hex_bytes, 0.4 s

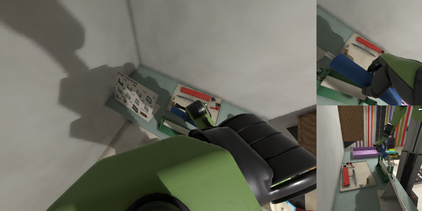R 182 630 226, -13 96 -23, 56 26 79, 37, tips 15 20 124, 23 73 126, 7 73 125, -10 43 56. Base. Camera 913, 0 90 44, 100 0 0

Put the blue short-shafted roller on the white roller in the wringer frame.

800800800800800800C4780080080080080080080080080080080080076D7FE880
